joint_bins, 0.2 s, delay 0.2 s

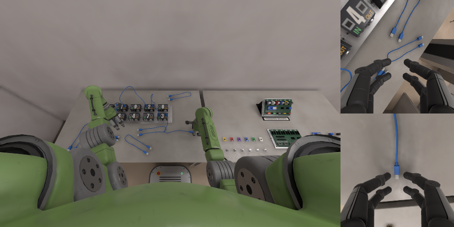R joints -1 -36 72 48 32 -102 38, 411 -190 41, 0 0 -100, 100 -9 0, 26, tips 18 -21 146, 18 21 146, -18 21 146, -18 -21 146. L joints 28 1 70 16 69 -151 74, 411 344 139, -36 -30 -88, -69 -55 47, 27, tips 18 21 146, 18 -21 147, -18 -21 147, -18 21 147. Torso joints 821. Base. Head 0 60. Camera 99 1 851, 49 0 -87, 0 -100 0

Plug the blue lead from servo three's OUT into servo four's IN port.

128 131 123 126 125 135 127 54 128 128 128 128 128 128 128 128 128 128 128 128 128 128 128 128 128 128 128 55 128 128 128 128 128 128 128 128 128 128 128 128 128 128 128 128 128 128
